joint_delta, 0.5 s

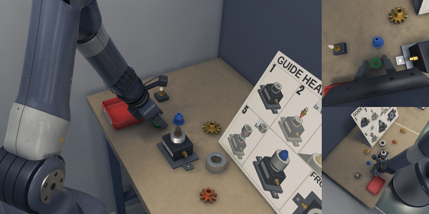R joints 11 39 111 -75 17 -75, 483 -143 19, 36 -35 -86, -71 -71 0, 43. Torso joints 479. Camera -298 -351 736, 75 19 -64, 24 -97 -1

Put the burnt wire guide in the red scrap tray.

R515355491841585140493
